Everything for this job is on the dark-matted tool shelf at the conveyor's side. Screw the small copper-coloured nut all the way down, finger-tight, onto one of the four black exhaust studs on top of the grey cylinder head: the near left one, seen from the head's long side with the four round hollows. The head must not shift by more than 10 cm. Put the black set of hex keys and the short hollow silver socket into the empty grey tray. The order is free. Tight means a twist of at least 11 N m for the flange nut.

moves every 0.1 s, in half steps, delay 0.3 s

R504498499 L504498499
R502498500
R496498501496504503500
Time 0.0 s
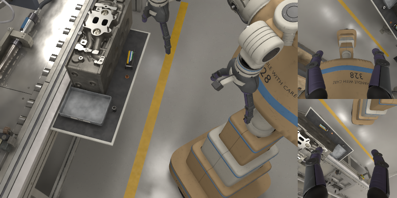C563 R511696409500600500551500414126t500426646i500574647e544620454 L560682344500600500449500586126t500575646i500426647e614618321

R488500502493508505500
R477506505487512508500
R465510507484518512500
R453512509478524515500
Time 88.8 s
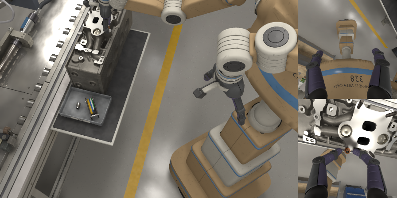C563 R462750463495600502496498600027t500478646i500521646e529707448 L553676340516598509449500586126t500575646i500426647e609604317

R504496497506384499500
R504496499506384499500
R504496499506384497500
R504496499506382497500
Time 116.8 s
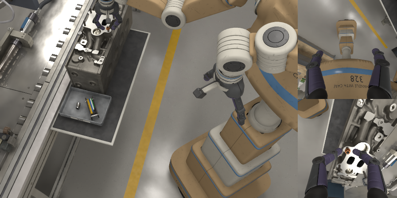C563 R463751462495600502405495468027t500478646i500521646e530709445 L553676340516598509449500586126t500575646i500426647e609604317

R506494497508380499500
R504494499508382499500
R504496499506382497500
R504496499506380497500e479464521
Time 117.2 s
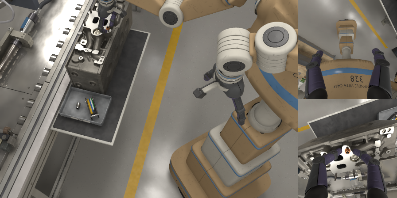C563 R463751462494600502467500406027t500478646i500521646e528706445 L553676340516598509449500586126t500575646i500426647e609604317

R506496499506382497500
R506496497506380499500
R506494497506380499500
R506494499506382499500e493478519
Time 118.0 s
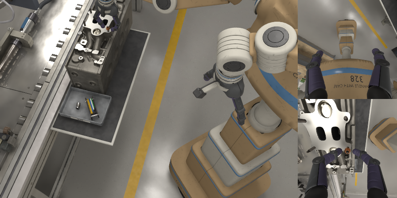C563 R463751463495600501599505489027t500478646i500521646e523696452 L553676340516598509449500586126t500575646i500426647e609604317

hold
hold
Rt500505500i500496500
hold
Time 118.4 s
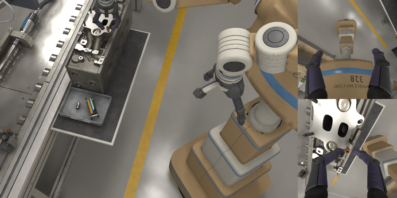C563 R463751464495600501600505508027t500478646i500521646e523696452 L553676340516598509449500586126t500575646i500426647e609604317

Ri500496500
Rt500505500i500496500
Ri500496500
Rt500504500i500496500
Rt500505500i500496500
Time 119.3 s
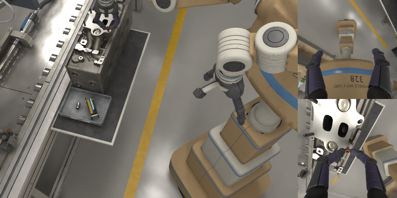C563 R463751464495600501600505508011t500487646i500514647e523696452 L553676340516598509449500586126t500575646i500426647e609604317

R506496497494618501500t500511495
R506496497494620501500t500512495i500485494
R508496499494620503500i500487495
R510496499494620503500
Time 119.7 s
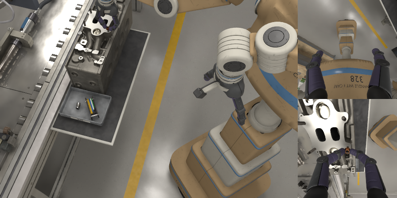C563 R463751463495600501588505452009t500487646i500512646e524699449 L553676340516598509449500586126t500575646i500426647e609604317

R508496497494622501500
R506496497494620501500
R506496497494620501500
R506496497494620503500
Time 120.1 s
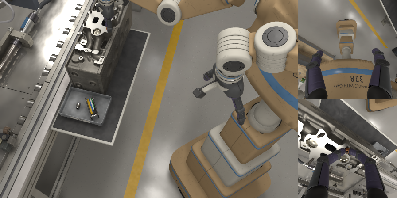C563 R463751463495600501506501400007t500487646i500511645e528706445 L553676340516598509449500586126t500575646i500426647e609604317

R504496499494618503500
R506496499494622501500
R506496497494622501500
R504496497494620501500
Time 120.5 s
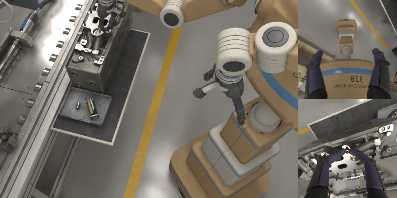C563 R463751462494600501426497433007t500488646i500512646e530708445 L553676340516598509449500586126t500575646i500426647e609604316

R504496499494620503500
R506496499494620503500
R506496499494620501500
R504496499494620501500t500509496i500484493
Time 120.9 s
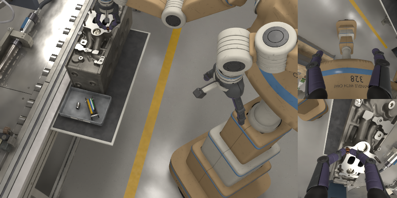C563 R462751462495600501402495517007t500489645i500512646e531709446 L553676340516598509449500586126t500575646i500426647e609604316

R504496499494618501500
R506496499494616503500
R506496499494618503500
R506496499494620501500
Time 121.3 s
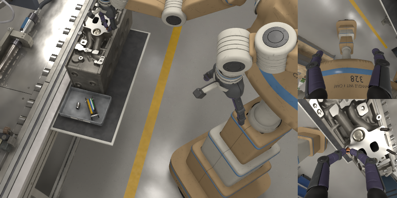C563 R462751463495600501453497588007t500490645i500513646e530707448 L553676340516598509449500586126t500575646i500426647e609604317

R506496499494622501500
R506496499494620501500
R508496499494620501500
R508496497494618501500
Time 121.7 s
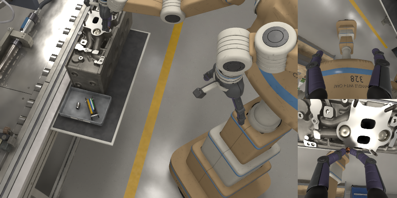C563 R462751463495600501528500596007t500489645i500513646e528706448 L553676340516598509449500586126t500575646i500426647e609604317

R508496497492618501500i500486494
R508496497492622501500
R508496497494620499500e484478484
R508496497494620499500e490488489
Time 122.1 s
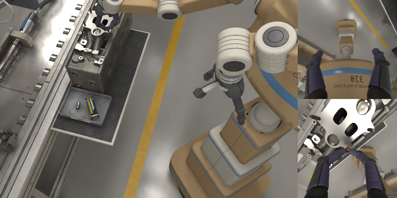C563 R463751464494600501596506527007t500488646i500512646e524700447 L553676340516598509449500586126t500575646i500426647e610604317

R506496497494620501500e486480484
R508496497496592501500
R508496497498546500500
Rt500511495i500488495
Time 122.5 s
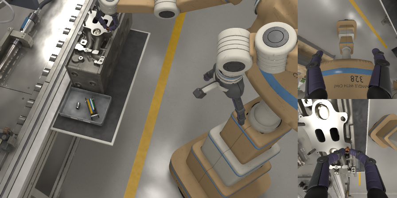C563 R463751463494600501581505442007t500488646i500511645e521696445 L553676340516598509449500586126t500575646i500426647e609604317

hold
hold
Rt500506498i500494498
Rt500499500i500499500
Rt500498500i500502500
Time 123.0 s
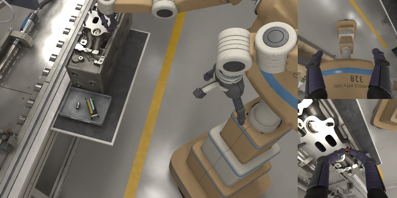C563 R463751463494600501567505426007t500488646i500511645e520694443 L553676340516598509449500586126t500575646i500426647e609604317

Rt500496500i500504500
Rt500492499i500509500
R506494497t500492500i500509501
Rt500495500i500506501
hold
R508494501502474500500
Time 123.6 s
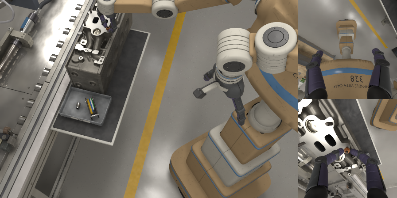C563 R463751463495600501568505427023t500479646i500518646e520694443 L553676340516598509449500586126t500575646i500426647e609604317

R508494501504426499500
R506496499506392499500
R506496499506382499500
R506496499506380499500
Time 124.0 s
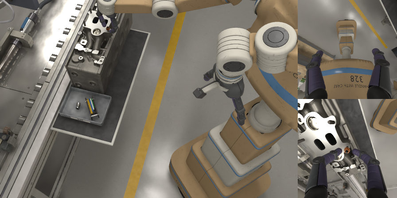C563 R463751463495600501584505446027t500478646i500521646e521696445 L553676340516598509449500586126t500575646i500426647e609604317

R506496501506380499500
R506496499506380499500
R506496499504384499500
R506496499504382499500
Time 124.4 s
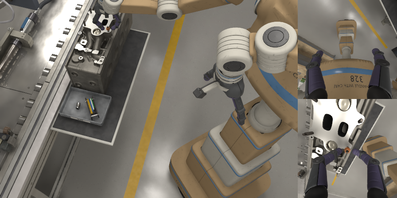C563 R463751463495600502594504533027t500478646i500521646e525702448 L553676340516598509449500586126t500575646i500426647e609604317

R504496499506382499500
R504496499506382499500
R504494499506380499500
R504496499506382499500
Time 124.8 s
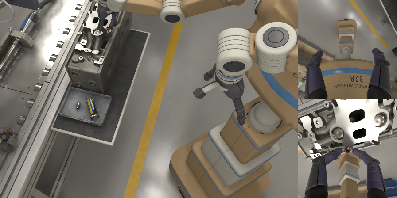C563 R463751463495600501545501589027t500478646i500521646e528705448 L553676340516598509449500586126t500575646i500426647e609604317

R504496499506380499500
R504496499506382499500
R504496499506380499500
R504496499506380499500
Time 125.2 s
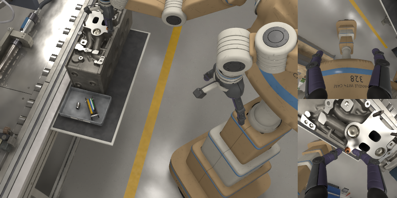C563 R462751463495600502449496586027t500478646i500521646e530708447 L553676340516598509449500586126t500575646i500426647e609604317

R504496497506380499500
R504496497506382497500
R504496497506380497500
R504496499506382499500
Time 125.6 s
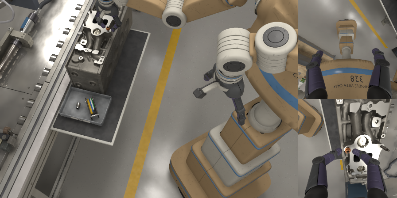C563 R463751463495600502403494523027t500478646i500521646e531709446 L553676340516598509449500586126t500575646i500426647e609604317

R504494499506380499500
R504494499506380497500
R504496499506382497500
R504496499506380499500
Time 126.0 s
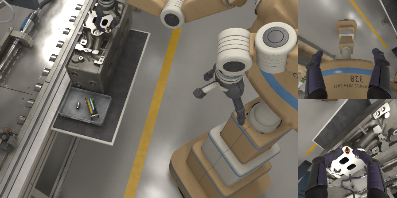C563 R463751462494600502429497430027t500478646i500521646e529708445 L553676340516598509449500586126t500575646i500426647e609604317

R504496499506380499500e482472517
R504496499506382499500
R506496499506382499500
R506496499508378499500
